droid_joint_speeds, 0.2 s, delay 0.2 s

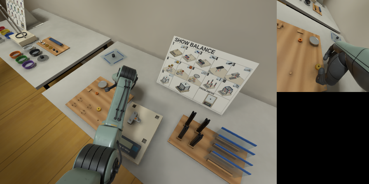R joints -43 37 60 22 -67 -39, 542 544 35, 0 0 -100, 21 98 0, 20, tips 22 28 128, 23 82 130, 8 52 89, -13 48 79. Torso joints 597. Base. Camera 347 68 661, 34 50 -79, 80 -60 -3

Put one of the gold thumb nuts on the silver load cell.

[0.00, 0.00, -0.09, 0.02, 0.08, -0.04, 0.83, 0.000, 0.000, 0.000, 0.000, 0.000, 0.000, 0.000, 0.000, 0.000, 0.000, 0.000, 0.000, 0.000, 0.000, 0.000, 0.00]
